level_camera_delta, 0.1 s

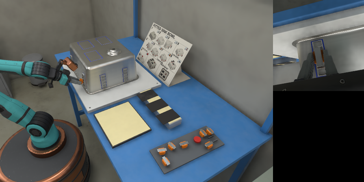R -353 730 999, 69 61 40, -50 1 86, 23. Base. Camera 794, 0 63 78, 100 0 0

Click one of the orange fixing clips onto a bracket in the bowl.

R501500501500500500477 B500500500
